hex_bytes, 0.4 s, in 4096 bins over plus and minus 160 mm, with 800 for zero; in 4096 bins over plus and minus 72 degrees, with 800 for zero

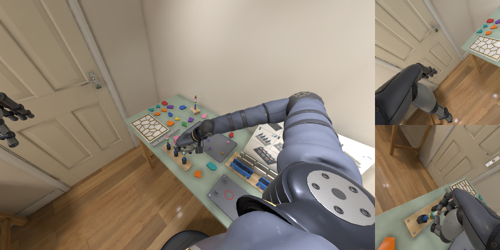R -18 561 381, 0 100 0, -97 0 25, 3, tips 18 33 106, 18 58 108, 6 45 64, -10 42 57, -22 41 52. L -441 231 235, 0 100 0, 51 0 -86, 96, tips 15 12 123, 21 -106 124, 4 -106 125, -13 -107 122, -28 -104 102. Base. Head -31 44. Camera 670, 0 69 73, 100 0 0

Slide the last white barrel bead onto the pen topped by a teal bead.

7FE8026E7800800800DF47FD7A58087F785C7FE8007F98217F68028127FD7F380E800800800800800800000800800800800800800800800800800800800800800800800800800800800
